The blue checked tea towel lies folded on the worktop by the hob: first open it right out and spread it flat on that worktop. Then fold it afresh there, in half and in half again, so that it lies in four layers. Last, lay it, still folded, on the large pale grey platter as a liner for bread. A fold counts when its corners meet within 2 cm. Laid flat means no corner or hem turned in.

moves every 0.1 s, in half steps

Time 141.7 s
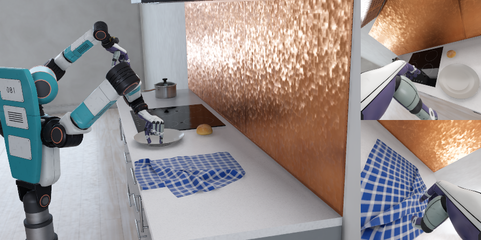C515 R469642701494596472591494460021t515520622i515576623m507536586r491531578l482532570e446566649 L424576793500600500444500417093t515510622i521397619m504395623r487394619l472398598e342574781

R526468452491486524500e470488447
R525472448494484527500e469492443
R526472445499482528500e466496440
R527472441500480527500e464502436
R524474438505478528500e464508436
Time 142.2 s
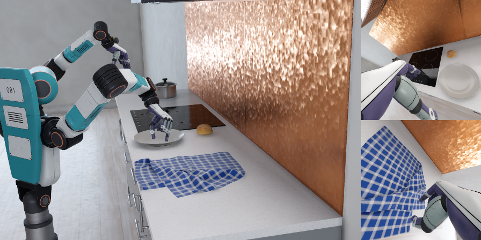C515 R475635685474591468595519476021t515520622i515576623m507536586r491531578l482532570e437565633 L424576793500600500444500417093t515510622i521397619m504395623r487394619l472398598e342574781

R523476436507474527500e466512433
R522480432511470526500e466518433
R521486430514468523500e464526434
R521492430517466520500e466532435
R520498431518462517500e468536439
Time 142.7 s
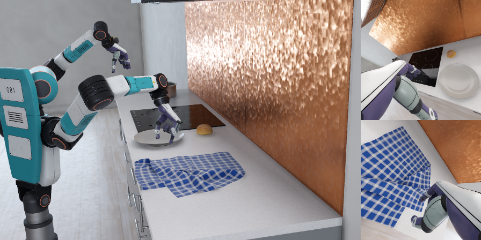C515 R481631666463588471591541508021t515520622i515576623m507536586r491531578l482532570e427571614 L424576793500600500444500417093t515510622i521397619m504395623r487394619l472398598e342574781

R520504431519460515500e471542442
R518510433522460510500e472548446
R519516437523460505500e473550450
R518522439521460501500
R518528444523462499500
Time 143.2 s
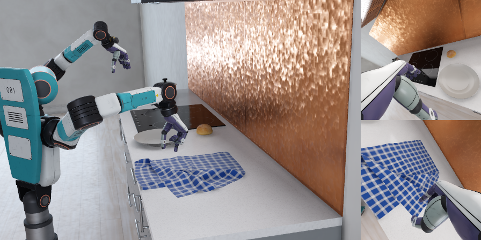C515 R486635651467591476579541546021t515520622i515576623m507536586r491531578l482532570e419585599 L424576793500600500444500417093t515510622i521397619m504395623r487394619l472398598e342574781

R517534450522464495500
R517536457520464491500
R515538463520466489500
R515540470520468489500
R517540474517470488500
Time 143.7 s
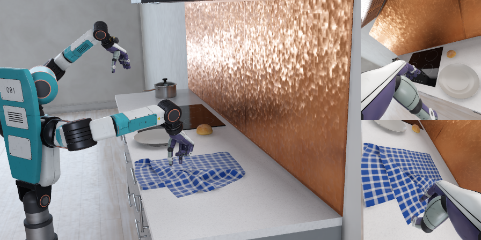C515 R491647639482598488559521578021t515520622i515576623m507536586r491531578l482532570e415600591 L424576793500600500444500417093t515510622i521397619m504395623r487394619l472398598e342574781

R516538478515474487500
R513536483512478486500
R510532486513480487500
R511528488511484488500
R510526492507486489500
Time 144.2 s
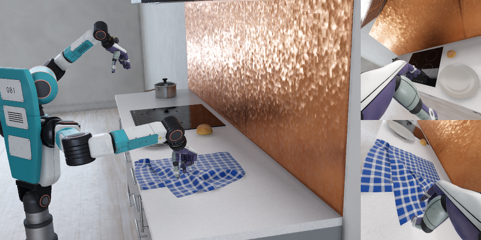C515 R496656635495600497544505590021t515520622i515576623m507536586r491531578l482532570e414612588 L424576793500600500444500417093t515510622i521397619m504395623r487394619l472398598e342574781

R507522496506488492500
R506516498504492494500
R504510499503496495500
R500504500501498497500
hold
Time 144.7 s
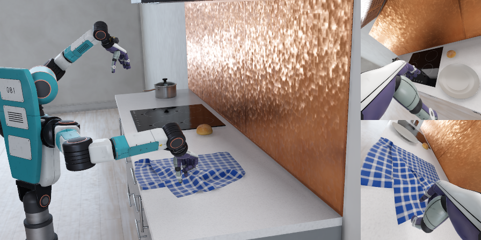C515 R497660635500600500539500592021t515520622i515576623m507536586r491531578l482532570e414616588 L424576793500600500444500417093t515510622i521397619m504395623r487394619l472398598e342574781

hold
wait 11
R495520504502496499500t500503500i500496500
R492542507502494499500t500500499i500500499
R492548507501496497500t500498500i500502500
R491542505499496498500
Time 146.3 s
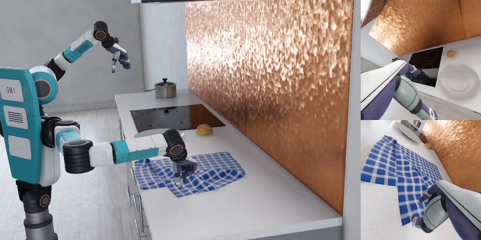C515 R496667637500600501536499593020t515520622i515575623m507536586r491531578l482532570e413618587 L424576793500600500444500417093t515510622i521397619m504395623r487394619l472398598e342574781

R494536502500498500500
R498530501
R500516500
R500504500
hold
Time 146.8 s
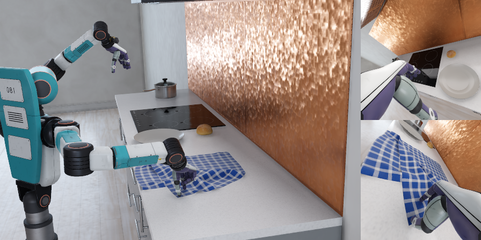C515 R495673637500600501535499594023t515519622i515577623m507536586r491531578l482532570e413620587 L424576793500600500444500417093t515510622i521397619m504395623r487394619l472398598e342574781

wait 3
R498502501
R500506500
R500506500
R499508498
hold
Rt500499500
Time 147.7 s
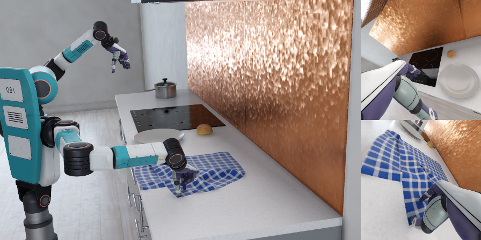C515 R495674637500600500535500594023t515519622i515577623m507536586r491531578l482532570e413620587 L424576793500600500444500417093t515510622i521397619m504395623r487394619l472398598e342574781

Rt500501500i500506500
Rt501510498i501497500m500500498r500499498l501500499
Rt502520495i502485499m500498496r500499496l501499496
Rt503527492i502474497m500498496
Rt502523494i502476495m500498496r500499496l502499496
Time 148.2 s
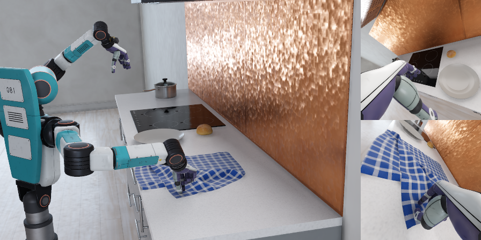C515 R495674637500600501535499594000t517537617i517566623m507535583r492530575l482532567e413620587 L424576793500600500444500417093t515510622i521397619m504395623r487394619l472398598e342574781

Rt498487505i498506500m500502504r500501503l500501502
Rt497475507i497521502m500501503r500501503l500500502
R498504501t498474505i497526501m500502504
R499508503t499496502i499504500l500501503
Rt500502502i500496500
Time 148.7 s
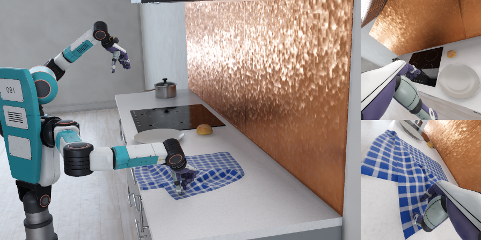C515 R495674637501600501535499594013t515528621i514575623m507536586r492531578l483532569e413620587 L424576793500600500444500417093t515510622i521397619m504395623r487394619l472398598e342574781

Ri501489500
R499510498503500501500t501503500i501498500
Rt502516495i502487497m500499497r500499497l500499499
R500510500t503525490i503477493m500498496r500499496l501499496
Rt500496502i499502501m500500501r499500500l500500502
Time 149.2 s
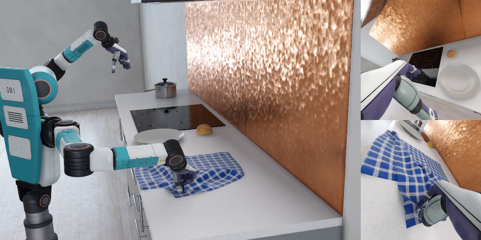C515 R495675637500600501535499594000t517544617i517556620m507535584r492531576l483532567e413621587 L424576793500600500444500417093t515510622i521397619m504395623r487394619l472398598e342574781

Rr500501502
R499504498t499497502i499507502m500500501r500500501l500501502
R500508500t501512496i502490497m500499496r500499496l501500497
Rt501513496i502486497m500498496
Rt500506499i501493499m500498496r500499496l502499496
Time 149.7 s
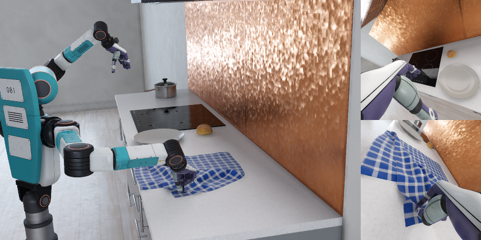C515 R495675638500600502535498593000t517544618i517557621m506536584r491530575l483532566e413621587 L424576793500600500444500417093t515510622i521397619m504395623r487394619l472398598e342574781

Rt500500501i500501500m500498496r500499496l501499496
Rt499503501i500499499r500499496l501499496
R499508496498500501500t499502502i500499500m500498496r500499496l501500497
Rt499500502i500501500m500499496r500499496l500500499
R499508498t499503500i500496499r500500498l500501501
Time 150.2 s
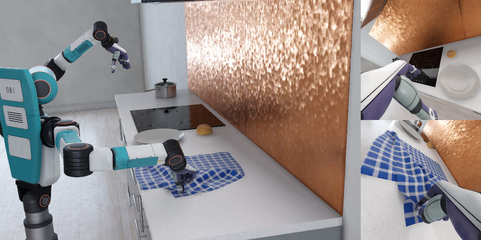C515 R495674637500600502536498593000t517546619i516559622m506536582r492529570l483531561e413621587 L424576793500600500444500417093t515510622i521397619m504395623r487394619l472398598e342574781

R499508498496500501500t500512495i502486495
R500508500t502521489i505475490m501499496r500500497l501500500
Rt502523487i505473488r500499496l501500498
Rm500499496l501500497
Rt502524487m500499496r500500496l500500497
Rm500499496r500500496
Ri505473488m501499496
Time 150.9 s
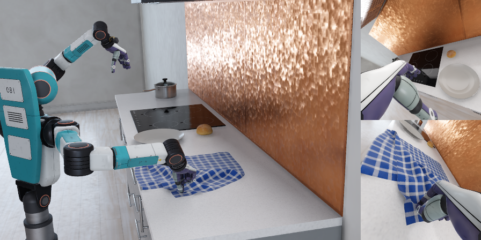C515 R495675637500600500536500593000t517548619i517557621m506536579r492529566l483531558e414620587 L424576793500600500444500417093t515510622i521397619m504395623r487394619l472398598e342574781

Rm501499496r500500497
R501502502498500501500t502524486i505472487m500499496l501500500
R502482506t503525486m500499496
R505460509
R503446510i506471486m501499497
R504444513500502500500
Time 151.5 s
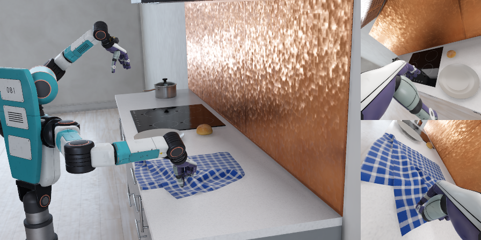C515 R496667639500600499536501593000t517549620i517557621m506536575r492528565l483531557e414618588 L424576793500600500444500417093t515510622i521397619m504395623r487394619l472398598e342574781

R509446522i506471486m500498498
R508468518
R504490505m500498498
R499498498m501499497
Rt502522487i505474488r500500497l500500499
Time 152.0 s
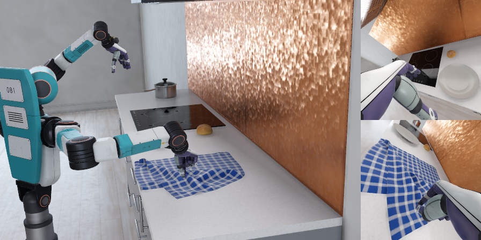C515 R497660642500600499536501593000t517549620i516557621m506535574r492528565l483531557e417616589 L424576793500600500444500417093t515510622i521397619m504395623r487394619l472398598e342574781

Rt500513492i503483493r500500496l500500497
Rt500507495i502489496m500499498r500500497
R499502498t499498499i501497499m500499501r500500501l500500502
R497504497t498478503i499515502m500500508r499501510l500500510
R496506495500498500500t498465503i498528501m500501508l500501513
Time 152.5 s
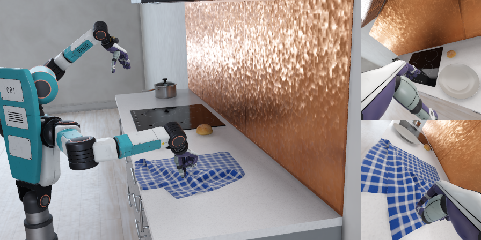C515 R497660642500600499536501593000t516546619i517558621m507534574r492528563l483531556e416616588 L424576793500600500444500417093t515510622i521397619m504395623r487394619l472398598e342574781

R496506495t499466502i499527501m499502511r499503511l500501509
R498504494502498499500r500502506
R498504494t500492499i500505500m500501505r500501503l500501502
R496506495r500501502l500501504
R497506497500498500500l500501504
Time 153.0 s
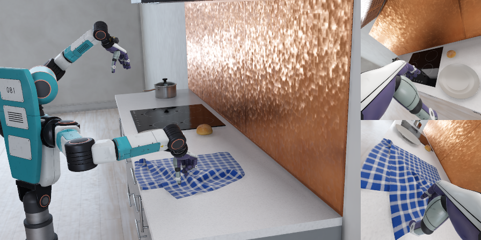C515 R496662640500600500535500594037t515509622i515587623m506536586r492531577l482532568e415617588 L424576793500600500444500417093t515510622i521397619m504395623r487394619l472398598e342574781

R497506497t500501500i500499500l500501502
R499506496500498500500l500500501
R498506494l500500501
R496504495502498499500i500499500
R496504495
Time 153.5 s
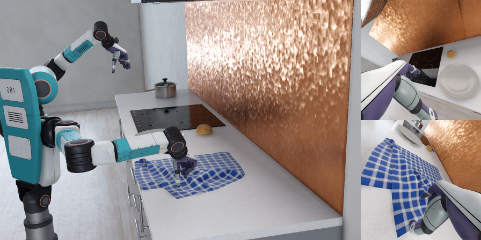C515 R496664639500600501533499594036t515510622i515586623m507536587r491532578l482532570e415618588 L424576793500600500444500417093t515510622i521397619m504395623r487394619l472398598e342574781

R497506497
R499506496500498500500
R498506494i500499500
R496506495502498499500
R496504495
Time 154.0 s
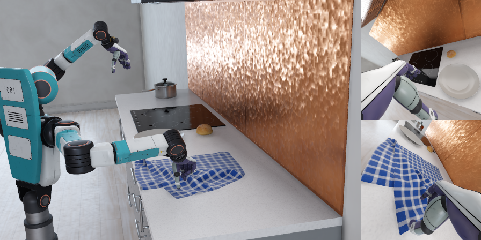C515 R495666638501600502532498595035t515510622i515584623m507536587r491532578l482532570e414619587 L424576793500600500444500417093t515510622i521397619m504395623r487394619l472398598e342574781

R496504495
R498506494500498500500
R499506496
R497506497500498500500
R496508495
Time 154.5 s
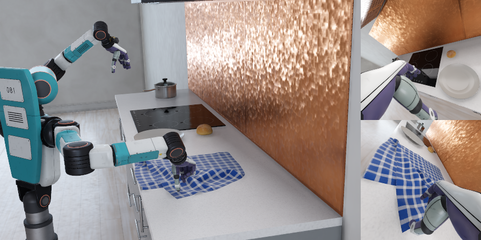C515 R495667637501600502531498595035t515510622i516584623m507536587r491532578l482532570e413620587 L424576793500600500444500417093t515510622i521397619m504395623r487394619l472398598e342574781

R496510495502498499500
R499520496
R499532498500500500500
R500524500
hold
